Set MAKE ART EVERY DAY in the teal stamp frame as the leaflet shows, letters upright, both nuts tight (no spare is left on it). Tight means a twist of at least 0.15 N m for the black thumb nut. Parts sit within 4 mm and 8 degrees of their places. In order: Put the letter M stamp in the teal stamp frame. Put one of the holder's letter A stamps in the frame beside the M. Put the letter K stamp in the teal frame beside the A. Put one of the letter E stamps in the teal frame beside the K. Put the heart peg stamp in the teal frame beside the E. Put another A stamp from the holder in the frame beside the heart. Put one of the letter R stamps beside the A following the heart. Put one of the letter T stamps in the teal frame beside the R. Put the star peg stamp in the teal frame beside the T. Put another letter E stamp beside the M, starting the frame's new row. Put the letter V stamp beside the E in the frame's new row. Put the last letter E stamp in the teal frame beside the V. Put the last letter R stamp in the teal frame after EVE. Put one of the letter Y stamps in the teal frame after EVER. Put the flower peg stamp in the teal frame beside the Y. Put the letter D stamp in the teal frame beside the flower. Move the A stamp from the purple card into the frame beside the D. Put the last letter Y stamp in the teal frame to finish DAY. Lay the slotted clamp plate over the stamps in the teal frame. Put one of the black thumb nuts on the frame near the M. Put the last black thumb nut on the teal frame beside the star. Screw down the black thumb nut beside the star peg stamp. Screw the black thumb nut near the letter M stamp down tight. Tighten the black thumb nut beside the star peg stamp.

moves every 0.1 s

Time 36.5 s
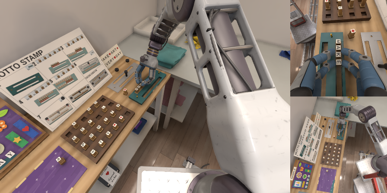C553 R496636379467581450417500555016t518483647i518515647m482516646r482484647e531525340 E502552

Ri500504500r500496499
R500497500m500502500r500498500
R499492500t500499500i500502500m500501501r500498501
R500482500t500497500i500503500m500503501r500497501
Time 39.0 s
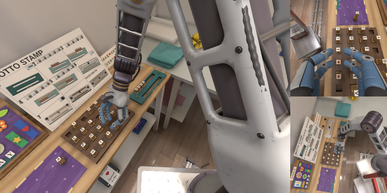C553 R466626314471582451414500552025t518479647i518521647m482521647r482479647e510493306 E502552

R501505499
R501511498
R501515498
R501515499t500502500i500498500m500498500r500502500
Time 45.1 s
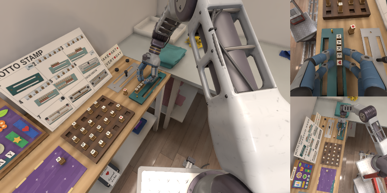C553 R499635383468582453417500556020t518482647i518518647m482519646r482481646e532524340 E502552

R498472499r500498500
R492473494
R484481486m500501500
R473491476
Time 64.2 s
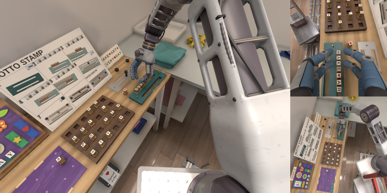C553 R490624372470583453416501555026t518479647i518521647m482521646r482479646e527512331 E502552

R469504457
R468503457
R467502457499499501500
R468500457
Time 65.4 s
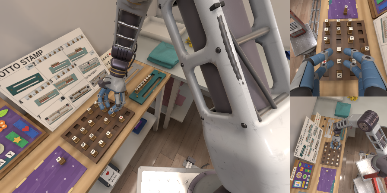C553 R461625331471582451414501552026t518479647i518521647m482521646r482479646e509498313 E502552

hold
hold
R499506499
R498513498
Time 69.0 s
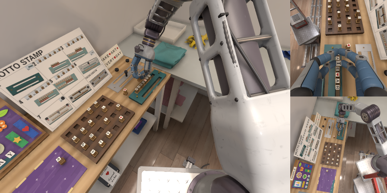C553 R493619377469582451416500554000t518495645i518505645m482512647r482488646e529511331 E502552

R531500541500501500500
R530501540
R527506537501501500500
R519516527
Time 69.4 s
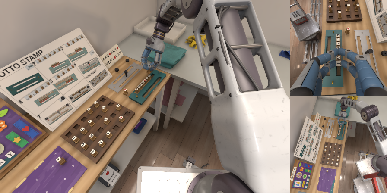C553 R505621393468582452417500555000t518495645i518505645m482512647r482488646e536523340 E502552

R511523516
R505523508
R502518504
R501510501
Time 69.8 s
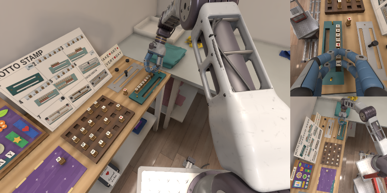C553 R507630396468582452417500555000t518495645i518505645m482512647r482488646e537532344 E502552

hold
hold
hold
R499503499500501499500
R499506498500502499500
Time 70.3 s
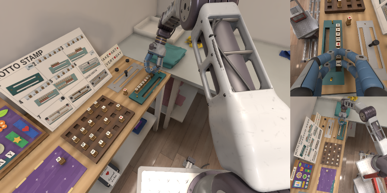C553 R507630396468582453417500556000t518495645i518505645m482512647r482488646e537532344 E502552

R500507499
R501507501500501500500
R500508501
R500508500
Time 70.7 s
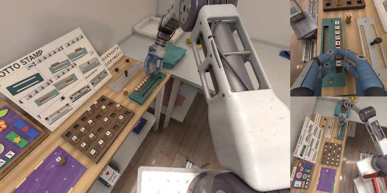C553 R507633396468582453418500557000t518495645i518505645m482512647r482488646e537533344 E502552

R500507499t500509495i500485492m500481491r500519491
R500506499t500500499i500497498m500491497r500509497
Rt500494501i500505501m500499500r500502500
Ri500506501m500499500r500501500
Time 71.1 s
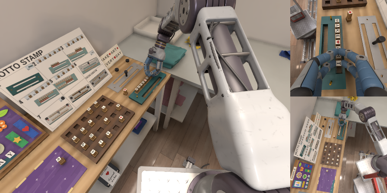C553 R507635396468582453418500557000t518492646i518506645m482513647r482487647e537535345 E502552

Rt500496501r500502500
hold
Rt500497500i500503500m500499499r500501499
R500501500t500494500i500506500m500503499r500498499
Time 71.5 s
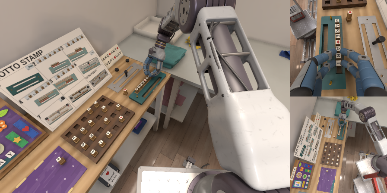C553 R507635396468582453418500557008t518487646i518512646m482514647r482486647e537535345 E502552

Rt500494500i500507500m500505499r500496499
R500501500m500505499r500496499
Rm500503500r500497500
R500497500
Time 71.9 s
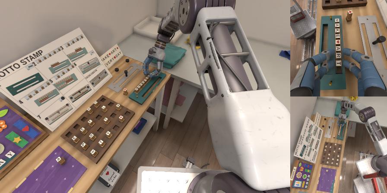C553 R507636396468582453418500557020t518482646i518518646m482518646r482482646e537535345 E502552

R500491500t500498500i500502500m500502500r500498500
R500481500t500497500i500503500m500503500r500497500
R498474498t500497500
R494475489
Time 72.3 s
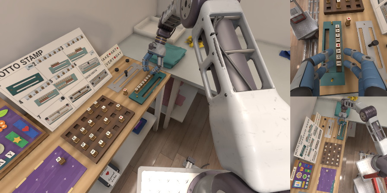C553 R506627395468582453418500557025t518480646i518521646m482521646r482480646e537530343 E502552

R489481478
R483490465499499500500
R479497456499498500500
R476501450
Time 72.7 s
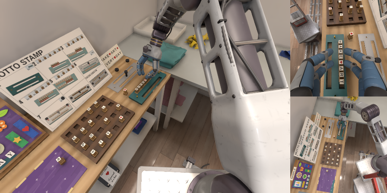C553 R499624379469582452417501556026t518479646i518521646m482521646r482479646e533517336 E502552

R476501448500499500500
R476502447500498500500
R475502448
R475501449
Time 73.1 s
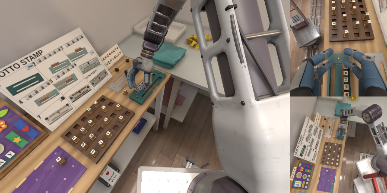C553 R489625357469582452416500554026t518479646i518521646m482521646r482479646e527506327 E502552

R474501449500499500500
R475502449500498501500
R476503450
R478502453499499500500
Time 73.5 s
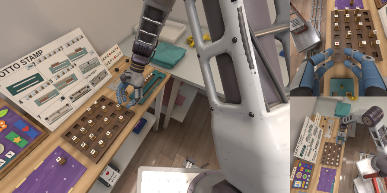C553 R479626336470582452415500553026t518479646i518521646m482521646r482479646e520498317 E502552

R480501457499499500500
R484500467
R489499478500499500500
R494499489
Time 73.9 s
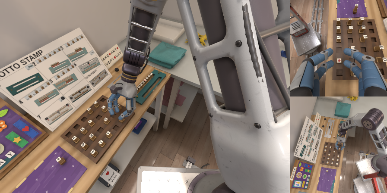C553 R473626324471582451414500551026t518479646i518521646m482521646r482479646e515494311 E502552

hold
R500500500
hold
R500501500
R499506500
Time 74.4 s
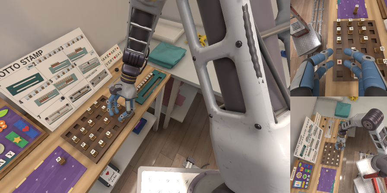C553 R472626323471582451414500551026t518479646i518521646m482521646r482479646e514494310 E502552

R499511500
R499515501
R499516501t500501500i500499500m500499500r500501500
R499515501t500505500i500496500m500496500r500504500
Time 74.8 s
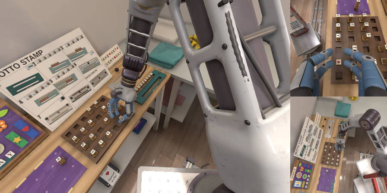C553 R472632323471582451414500551025t518480646i518521646m482521646r482479646e512498314 E502552

R499512499
Rt500505500i500496500m500496500r500504500
Rt500505500i500496500m500496500r500504500
R500500500t500505500i500496500m500496500r500504500
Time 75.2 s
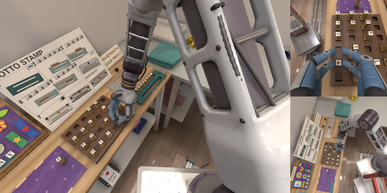C553 R472635323471582451414500551013t518486646i518516646m482516646r482484646e511500315 E502552

Rt500505500i500496500m500496500r500504500
Rt500505500i500496500m500496500r500504500
Rt500505500i500496500m500495500r500501500
Rt500505500i500496500m500501500r500499500
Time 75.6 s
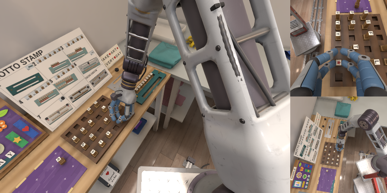C553 R472635323471582451414500551003t518493646i518511646m482513647r482486647e511500315 E502552

Rt500504500i500495500m500501500
Ri500495500
Ri500495500
R500499500t500502499i500498499m500497499r500503499
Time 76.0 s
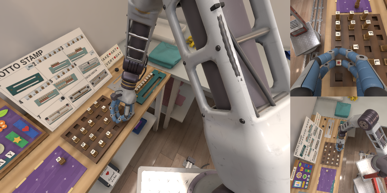C553 R472635323471582451414500551000t518494647i518508647m482515647r482485647e511500315 E502552

R500490501t500508497i500490495m500489496r500511496
R500480502t500514493i500482490m500480491r500519492
R501470505t500517490i500476486m500475487r500524488
R504468510t500516491m500476488r500524488
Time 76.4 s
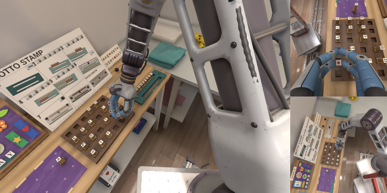C553 R472625325471582451414500551000t518497646i518507646m482512646r482487646e514495312 E502552

R511476522i500477487
R518488535500501500500
R523496544
R526498547500501500500
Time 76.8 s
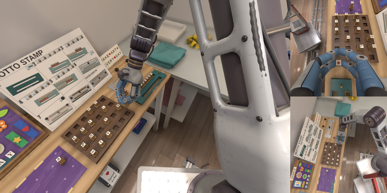C553 R480620340470582451415500552000t518497646i518507646m482512646r482488646e520495314 E502552

R526499548500501500500
R526499549500501500500
R526500550500501500500
R527501551500501500500
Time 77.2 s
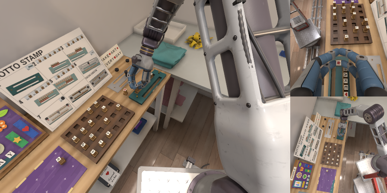C553 R491620360469582451416500554000t518497646i518507646m482512646r482488646e527502324 E502552

R526500551500501500500
R525500550
R524501550500501500500
R523503550
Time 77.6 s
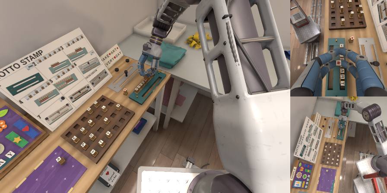C553 R501620382469582451416500555000t518497646i518507646m482512646r482488646e533514334 E502552

R522503547501501500500
R521503543501502500500
R516513533
R511524523
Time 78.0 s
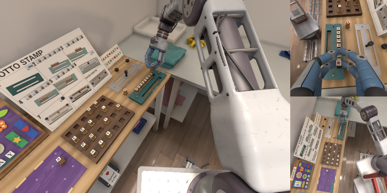C553 R509624398468582452417500556000t518497646i518507646m482512646r482488646e538529343 E502552

R504525511
R502520504
R500512500
hold
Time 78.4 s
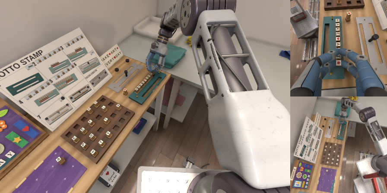C553 R510631400468582452417500556000t518497646i518507646m482512646r482488646e539537346 E502552

hold
hold
hold
R501501501498499501500
R502502502496499501500
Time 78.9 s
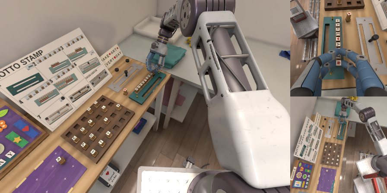C553 R510631400467581451417500555000t518497646i518507646m482512646r482488646e539538346 E502552

R502504502
R501505501499500501500
R501506500
R502507499r500523489
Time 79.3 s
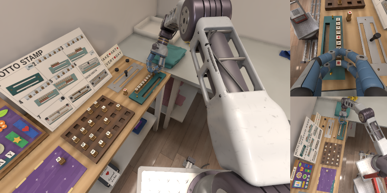C553 R510633400467580449417500555000t518497646i518507646m482512646r482488646e539542347 E502552

R501506499t500510494i500483491m500482492r500518492
R501507499t500500499i500495498m500492498r500508498
Rt500493500i500503500m500499500r500502500
Rt500493501i500505501m500499501r500501501
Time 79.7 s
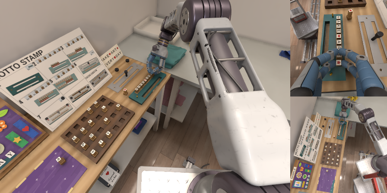C553 R511635400467580449417500555000t518492646i518508646m482513647r482487647e540543348 E502552

Rm500498500r500502500
hold
Rt500498500i500502500m500498499r500502499
Rt500495500i500505500m500501499r500498499
R499501500t500493500i500506500m500504499r500495499
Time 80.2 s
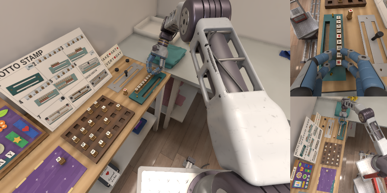C553 R511635400467580449417500555009t518487647i518513647m482514647r482486647e540543348 E502552

Rm500504499r500495499
hold
Rr500499500
Ri500501500
hold
R500499500
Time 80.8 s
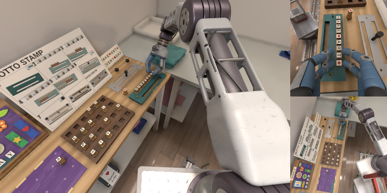C553 R511635400467580449417500555020t518482647i518518647m482518646r482482646e539543348 E502552

R500497500
R501492500t500498500i500502500m500502500r500498500
R500481499t500497500i500503500m500503500r500497500
R498472497
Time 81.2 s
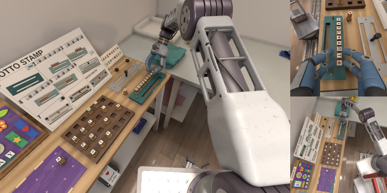C553 R511632400467580449417500555023t518480647i518519647m482520646r482481646e540540347 E502552

R490474489
R482483480
R473492469500499500500
R466498461
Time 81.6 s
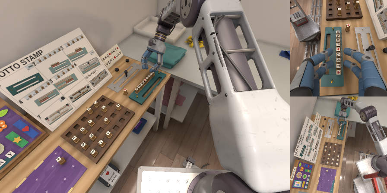C553 R504624392467580449417500555026t518479647i518521647m482521646r482479646e536528342 E502552

R461501457501499499500
R460502457
R460501457
R461500456500499500500
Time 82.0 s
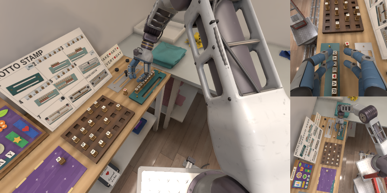C553 R487625374468581450416501554026t518479647i518521647m482521646r482479646e526515333 E502552

R461499455
R462500455
R464499455500500500500
R465499455500499500500
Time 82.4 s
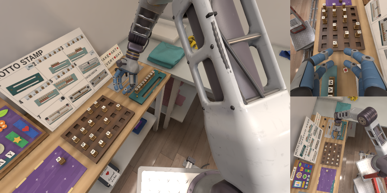C553 R472625355469581450416501554026t518479647i518521647m482521646r482479646e517507324 E502552

R463500456501499500500
R461501458
R462502458
R463503457500499500500
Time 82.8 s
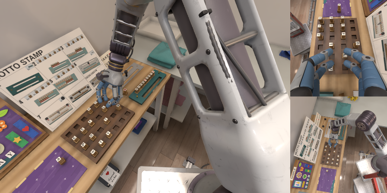C553 R456625337470581451415500553026t518479647i518521647m482521646r482479646e507502315 E502552

R463503455
R463502455
R464501457500500500500
R467500460501499500500
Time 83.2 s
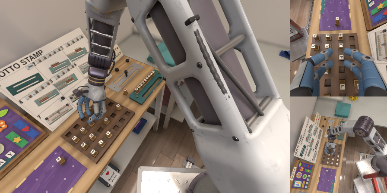C553 R441626318471582451414501552026t518479647i518521647m482521646r482479646e497500305 E502552

R475499469
R484499480
R492500491
hold
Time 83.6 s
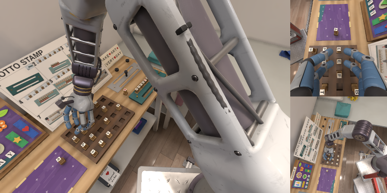C553 R433626309471582451414500551026t518479647i518521647m482521646r482479646e492499300 E502552

hold
hold
R500505500
R500511499
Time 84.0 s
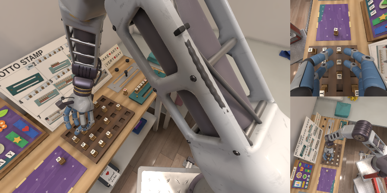C553 R433627309471582451414500551026t518479647i518521647m482521646r482479646e492499300 E502552

R500516499
R501517499t500502500i500498500m500499500r500501500
R501515500t500506500i500494500m500496500r500504500
R500511500
